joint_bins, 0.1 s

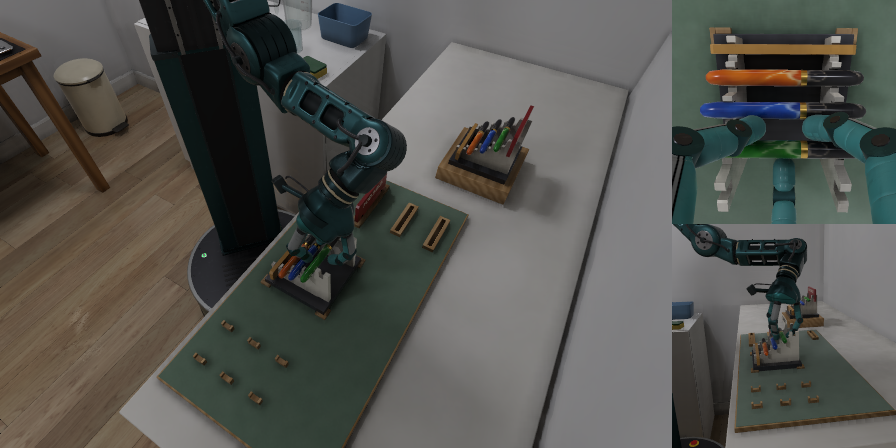R joints -25 36 53 -42 -103 -82, 516 116 937, -9 -8 -99, -18 98 -6, 34, tips 0 -25 152, 22 13 152, -22 12 153. Torso joints 825. Base. Camera 922 6 1526, -60 20 -77, 32 95 0

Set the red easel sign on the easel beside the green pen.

128 128 131 128 126 126 59 128 128 128 128 128 128 128 128 128 128 128 128 128
